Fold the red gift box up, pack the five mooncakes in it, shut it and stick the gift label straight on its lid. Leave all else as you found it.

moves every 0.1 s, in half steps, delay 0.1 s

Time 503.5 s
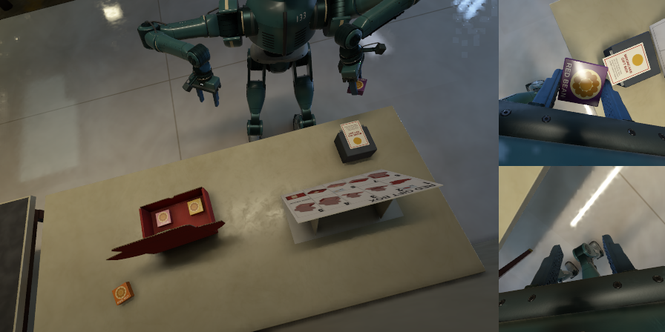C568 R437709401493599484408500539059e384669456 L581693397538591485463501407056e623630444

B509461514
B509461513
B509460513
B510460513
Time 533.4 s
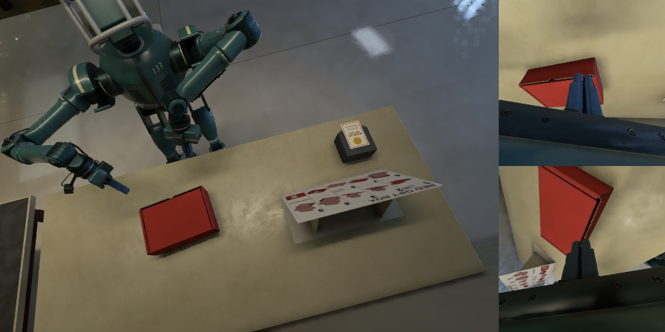C568 R377694306548583471433556548002e282675342 L428698339493593463599501483002e485631407

hold
R506508461 L500500490509492527526 B499501500
R511512425 L504498482518484555500
R514518402 L521502473524476576500
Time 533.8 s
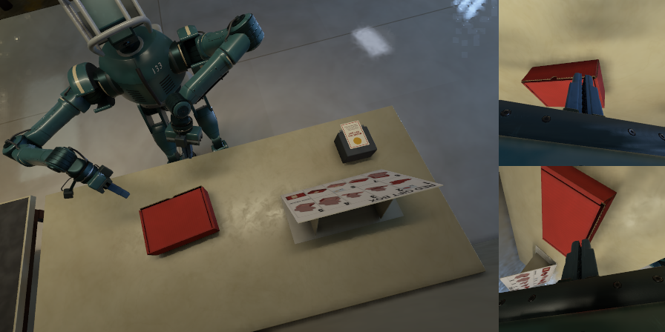C568 R377695300549583471433556548002e284675341 L427698337482592467598515487008e488634408

R510520391 L535504466527470585500
R512516389 L564508464524462583500
R513512393 L596514469520456577500
R514514409 L615524484515456565500
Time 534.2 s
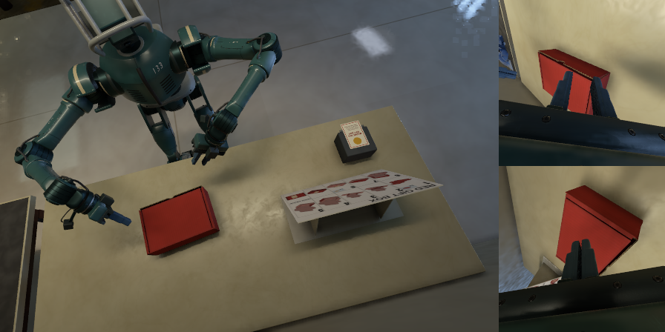C568 R381699274549583472433556548002e298677334 L442700330433568469564573521028e506661416

R510514426 L625534497513456551500
R504508460 L623540509510458539500e526548574
L624544514508460532500e518538571
L626546521507460526500e512530568
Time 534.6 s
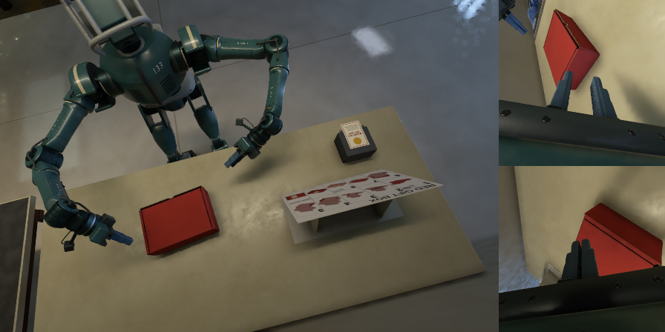C568 R382701264549583472433556548002e306677331 L466708331427549452530586541028e511672429

L627544527507462521500e509524563
L626540534506464515500
L623536541507464511500
L619534549507466508500
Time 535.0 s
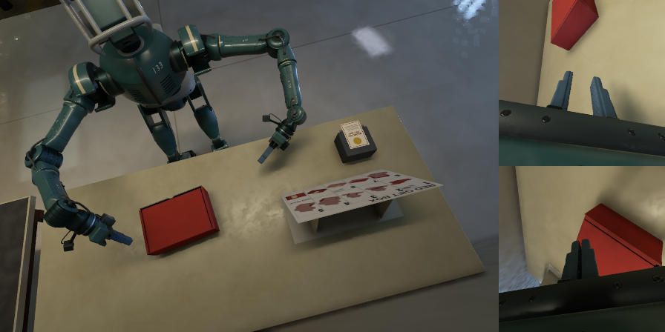C568 R382701264549583471433556548002e305677331 L494717338436541434504586550028e513678444

L620534555506466505500
L619530562506466502500
L619524569504466501500
L616514572504468495500
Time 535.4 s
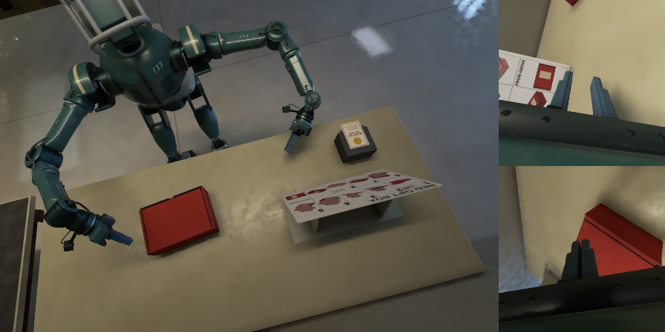C568 R382701264549583471433556548002e305677331 L521724351454542422487584553028e512680456

L615504576505468491500
L611496578506468489500
L611490578507470488500
L615478574505470484500
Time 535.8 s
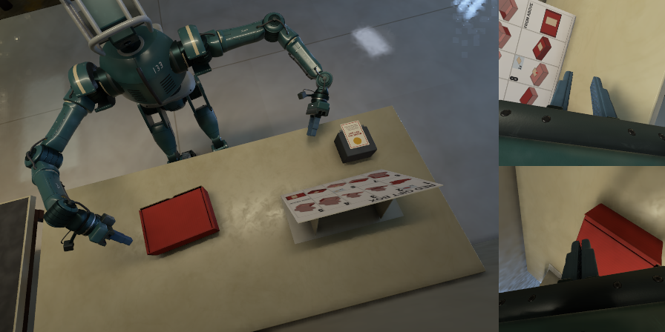C568 R382701264549583471433556548002e305677331 L546724369477547415479583551028e510679467

L617464565505472481500
L615448558504474475500
L607440549505478471500
L592444542506482474500
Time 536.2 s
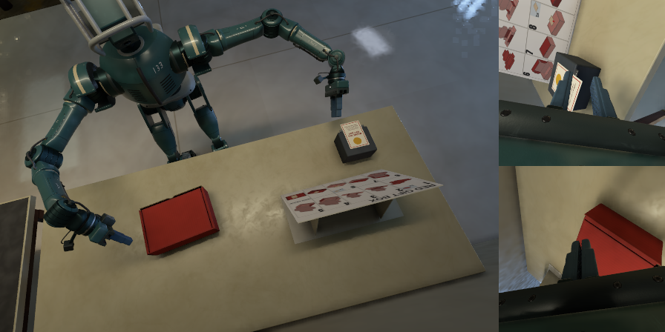C568 R382701264549583471433556548002e305677331 L572715383503552415483584551028e508678472

L571456533505486478500
L539474518503490487500
hold
L501498498
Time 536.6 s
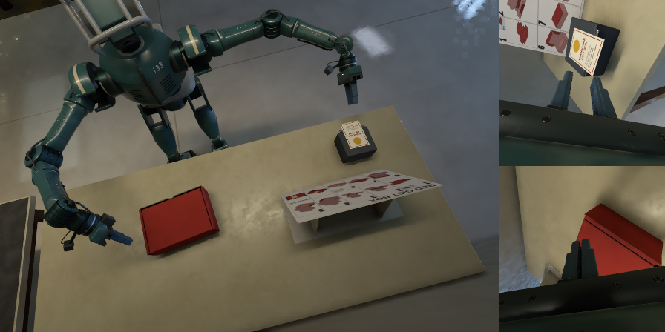C568 R382701264549583471433556548002e305677331 L584707389518553417489585552028e509677471

hold
L500504497497502500500
L496518486485502496500
L492534478472500493500
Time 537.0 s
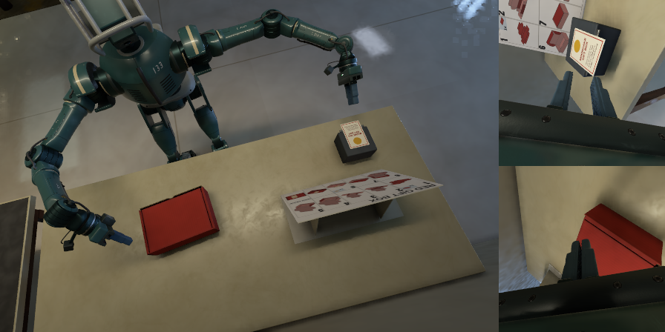C568 R382701264549583471433556548002e305677331 L584708389517551416490586550028e509677471

L492542478467500494500
L495544471467498494500
L498544460469498494500
L501538457474498494500
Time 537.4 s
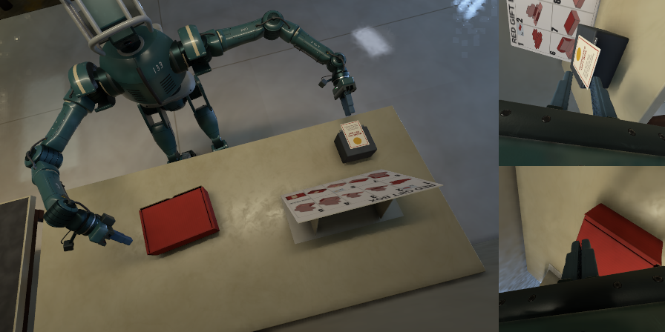C568 R382701264549583471433556548002e305677331 L583719381520526406495597525028e510680468

L505526458
L507512465496500499481
L504504482
L501500496
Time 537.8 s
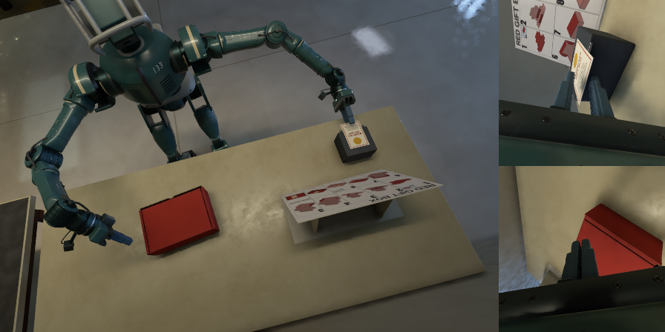C568 R382701264548583471433556548002e305677331 L584723374521519404496598519019e512682460

hold
L500498500500500500492
hold
hold
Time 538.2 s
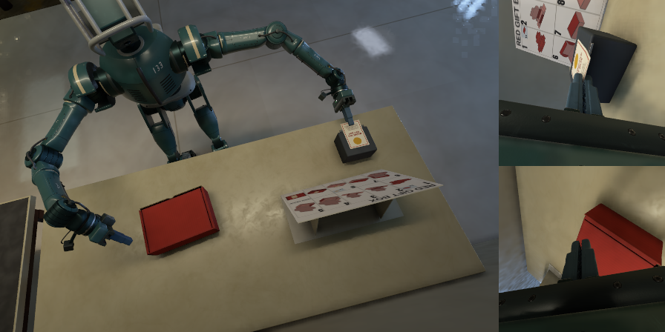C568 R382701264549583471433556548002e305677331 L584722374521519404496598518000e512682459

hold
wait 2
L500500503
L499484507
L498456519
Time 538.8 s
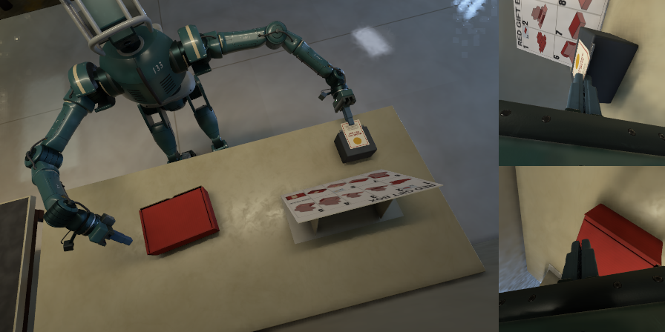C568 R382701264549583471433556548002e305677331 L584722374521519404496598518000e512682460

L495422535
L493408541
L491418537
L483440518
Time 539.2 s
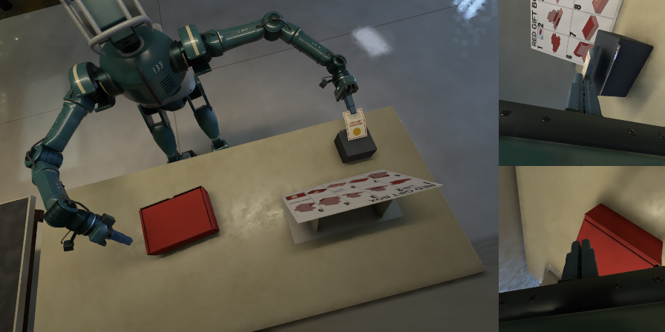C568 R382701264549583471433556548002e305677331 L583707380521519404496598519000e509679471

L459462480498500496500
L434478448497500490500
L415488430499500489500
L405490424499500489500e496502515
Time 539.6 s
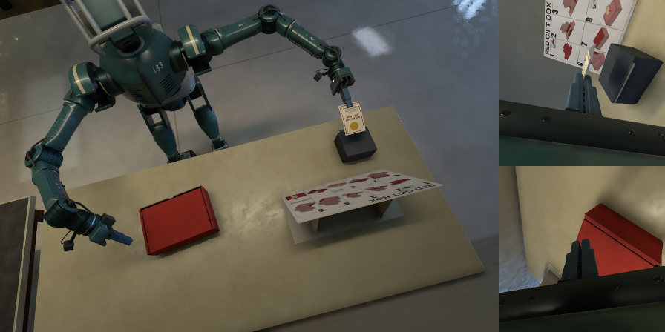C568 R382701264549583471433556548002e305677331 L574697377522518404499598518000e506677478

L399490425499500489500e499504507
L395490424497500490500
L391494421496500492500
L390498423496500492500
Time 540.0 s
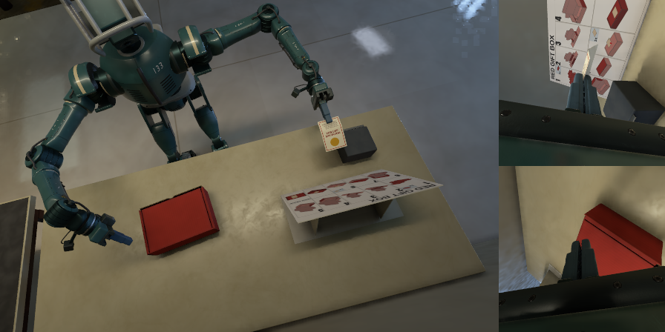C568 R382701264549583471433556548002e306677331 L553695360524515404508598517000e505678479

L395500429497498495500
L398500432495498496500
L394500434
L389500434497500498500
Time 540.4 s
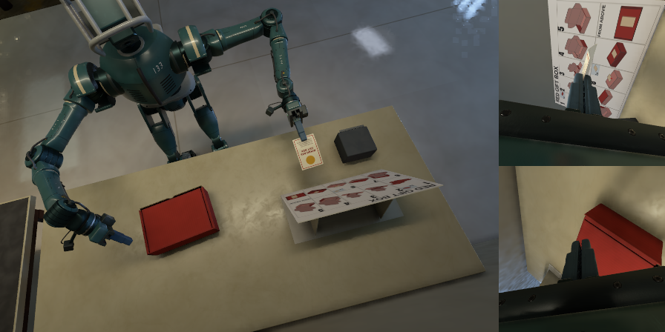C568 R382701264548583471433556548002e306677331 L529695344525511404512598514000e509678471

L387502436497498498500
L385506436496498499500e514514402
L383506438497498500500
L381500441499498502500
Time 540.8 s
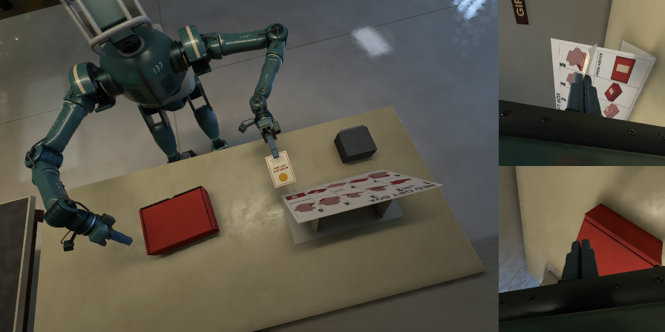C568 R382701264548583471433556548002e305677331 L504696329526508404513598512000e513681452

L380502445499496504500
L382502449499496504500
L381504451501498506500e461514372
L378504454501498506500
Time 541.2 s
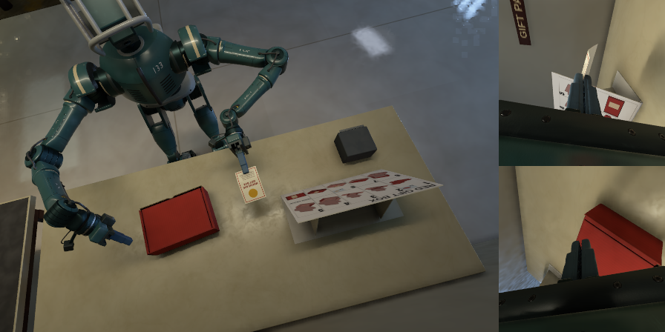C568 R382701264548583471433556548002e305677331 L474696315529508405510599512000e508687419

L374502459502496507500
L375502464504496508500
L378500464504496508500e415508394
L379500465507496508500e404504403
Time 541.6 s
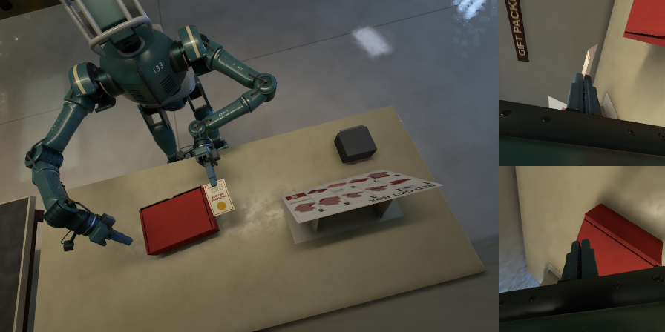C568 R382701264548583471433556548002e306677331 L450697307530511405505599513000e497690398

L377498466508496509500e396502412
L374498466510498510500e386500422
L371492466511498512500e381494434
L387494466510498510500e389492450
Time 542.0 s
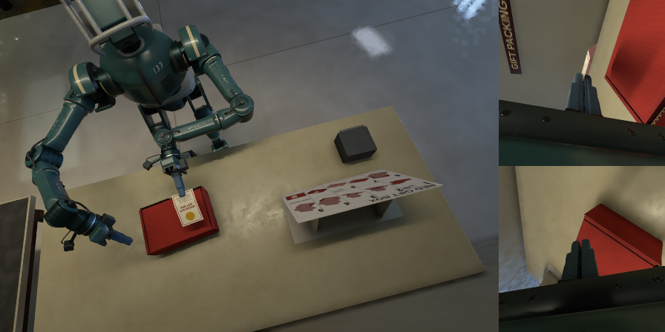C568 R382701264548583471433556548002e305677331 L422697299532519407498598519000e474690378

L427508460507498508500
L468518459
L491514475
L501504493500502500500
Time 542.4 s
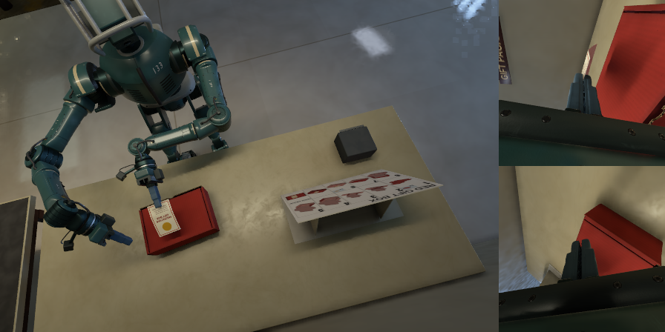C568 R382701264548583471433556548002e305677331 L405698290533526409491597524000e455690371

hold
hold
R527504508 L494524498
R558510518 L488550498
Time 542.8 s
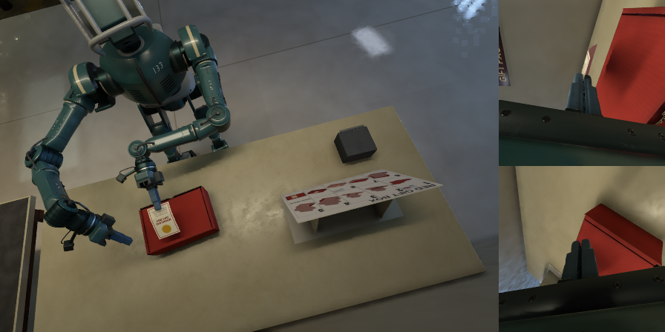C568 R382701264549583471433556548002e305677331 L405698289532526409492597525000e455690371

R578520527 L491560505
R588528531 L494556511
R585542532 L496550512
R574554529 L497542510
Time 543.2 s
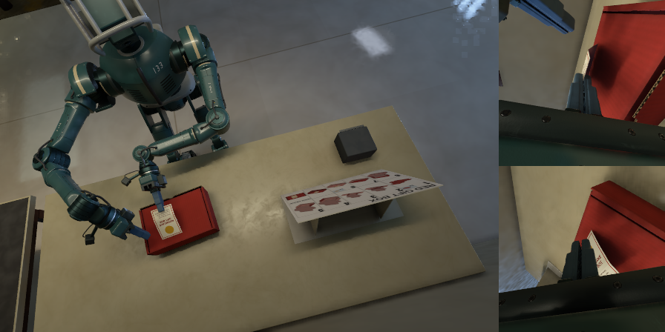C568 R398705269548583471433556548002e314678329 L403710290532526409492597524000e453696372

R546552519 L501524506
R518546509
R506538502
R500532500
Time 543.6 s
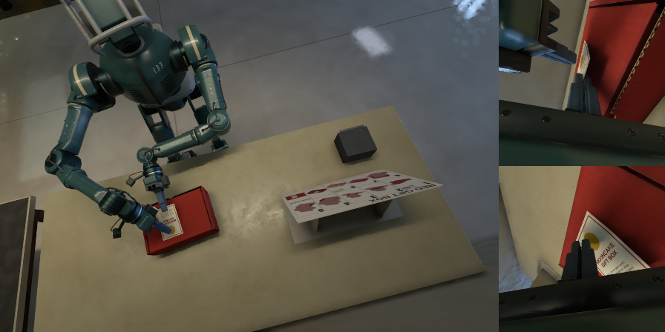C568 R409718274548583471433556548002e319684329 L403716292532526409492597524000e453700372

R500518500 L500500500500498500500
L499500502500498500518
L499500502
hold
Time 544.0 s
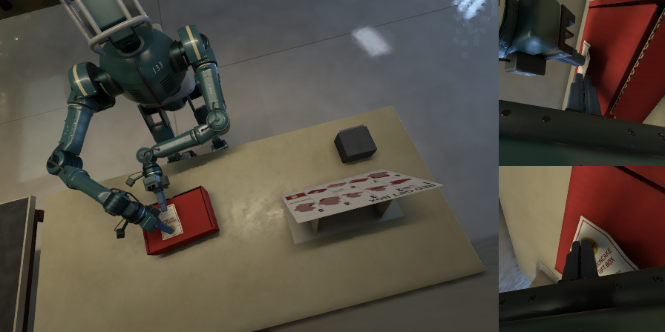C568 R409720274549582471433557548001e319685329 L403716292533526409492597524003e453700372

hold
hold
L499502504
L496502512
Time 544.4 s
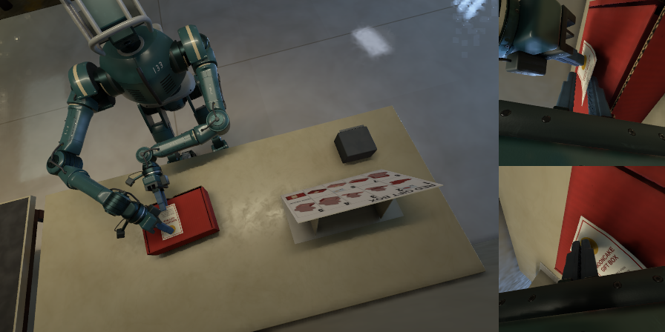C568 R409720274549582471433557548001e319685329 L403716292533526409491597524018e453700372

L492504519e500500500
L490502525e500498500
L489500530e502500501
L492502529
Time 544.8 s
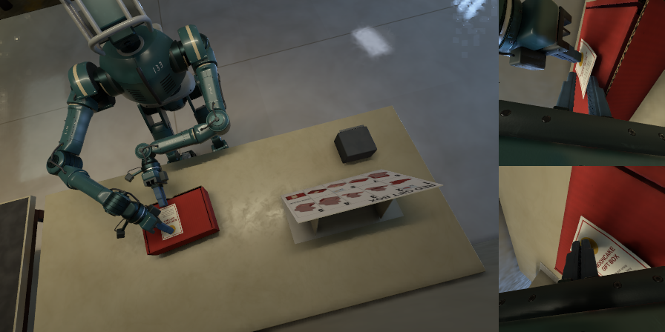C568 R409720274549582471433557548001e319685329 L401716297533526409492597524018e453700372

L496502518
hold
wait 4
L498502499
hold
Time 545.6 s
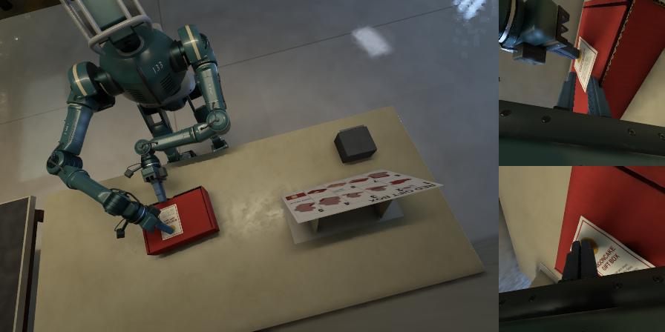C568 R409720274549582471433557548001e319685329 L400716300533526409491597524018e453700373

hold
hold
R498494503 L512476514500500500526
R495480509 L529450531
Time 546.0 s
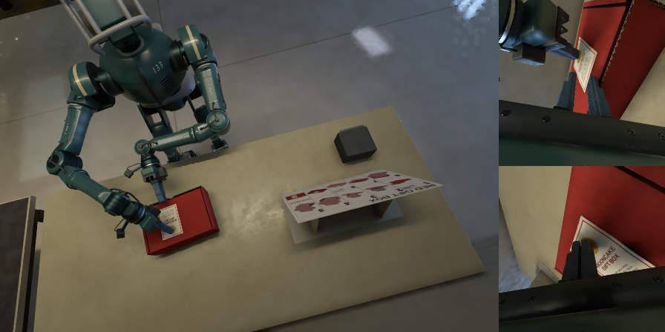C568 R409720274549582471433557548001e319685329 L400716301533526409492597524018e453700373

R488478528 L562442541
R481490543 L588446547e591472527
R487514533 L587452541
R493532518 L571462533
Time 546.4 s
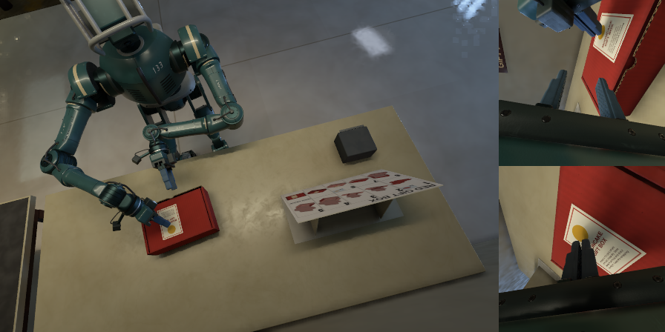C568 R406717280549582471433556548002e314684330 L414703310533526409492597524044e467696376

R498526506 L540480517
R499506502
R498490506
R496478515 L500502500
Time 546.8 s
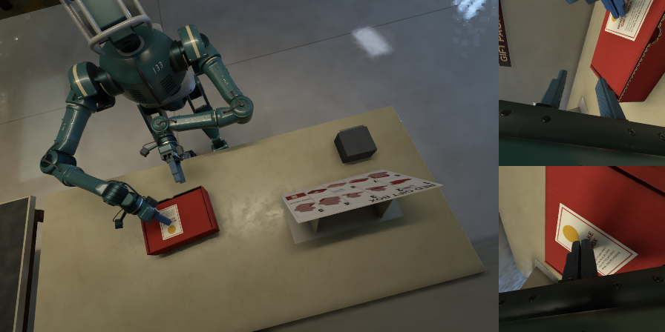C568 R406720282549582471433557548001e312685330 L421699313533526409491597524044e476693380

R491478534
R487496548
R489518537
R496532518
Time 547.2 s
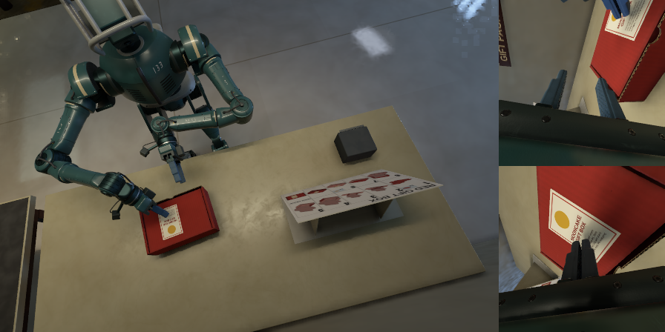C568 R404718289549582471433557548002e308684331 L421699313533526409492597524044e476693380

R501524506
R500502500
R496468505
R488430506503500500540
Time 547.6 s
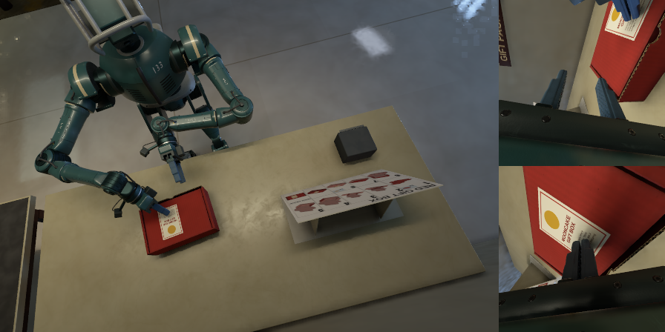C568 R403720291548583471433556548002e306686332 L421700313533526409491597524044e476693380

R452412493500500500540
R413418474500500500540
R392428468500500500532
R388436470
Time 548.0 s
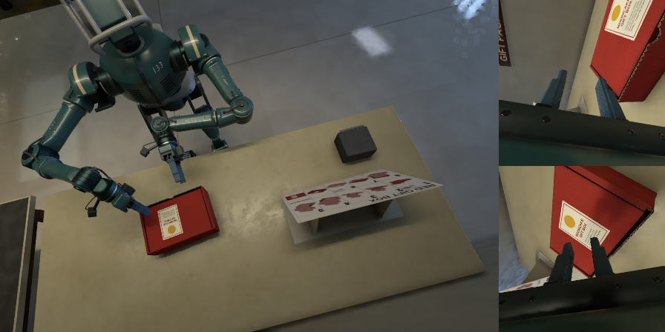C568 R387700287549582471433557548035e296678335 L421700313533526409492597524044e476693380

R399446473
R418456478
R453474488
hold
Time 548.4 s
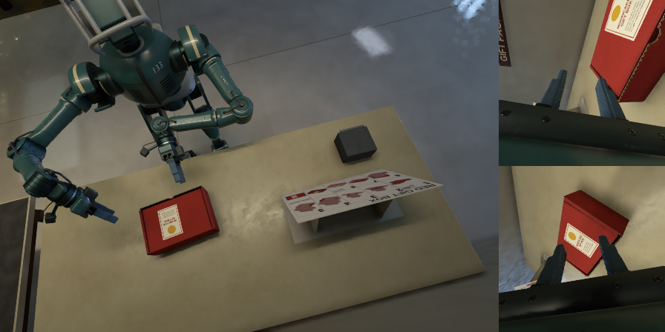C568 R369691282549582471433557548049e288676339 L421700313533526409492597524044e476693380

hold
hold
hold
hold
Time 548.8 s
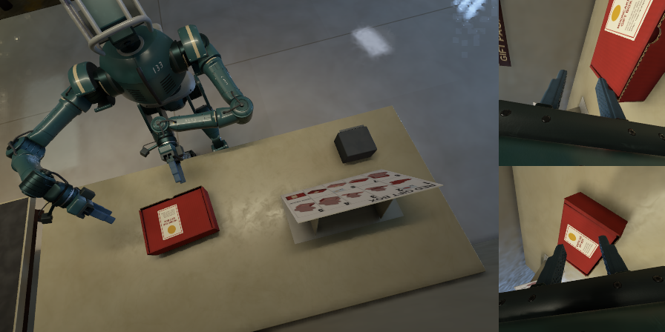C568 R369691282549583471433556548049e287675340 L421700313533526409492597524044e476693380

hold
hold
hold
hold
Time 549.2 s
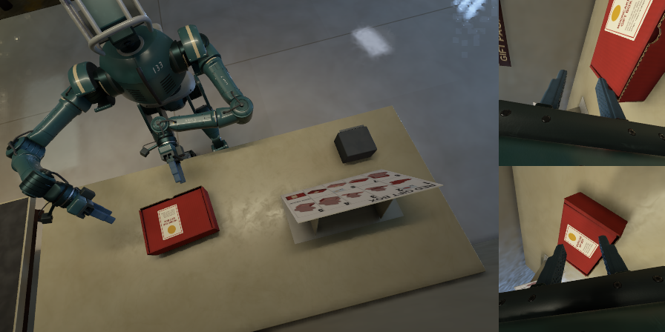C568 R369691282548583471433556548049e287675340 L421700313533526409492597524044e476693380

hold
hold
hold
hold
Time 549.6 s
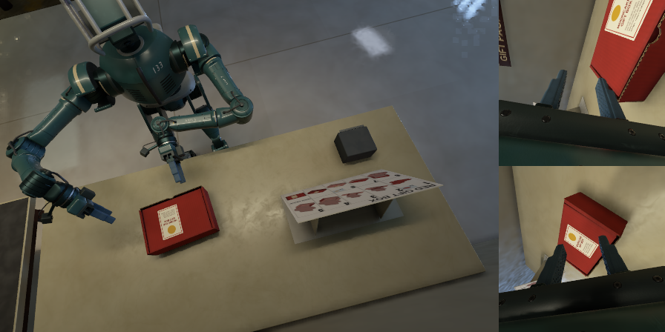C568 R369691282548583471433556548049e287675340 L421700313533526409492597524044e476693380

done
